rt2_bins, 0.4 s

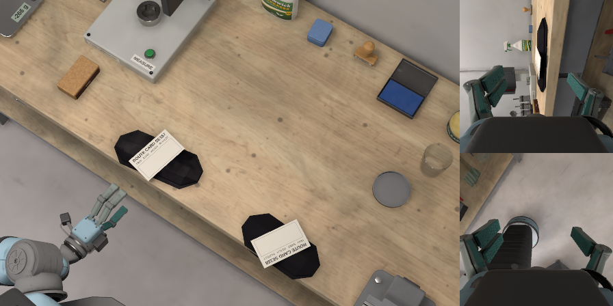R 552 -212 979, 0 0 -100, 0 -100 0, 120. L 209 404 942, 76 64 -12, -7 -10 -99, 110. Camera 400 -216 2759, 5 35 -93, 98 -19 -2

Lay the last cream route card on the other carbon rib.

1 128 128 128 128 128 128 0 128 128 128 128 128 128 21
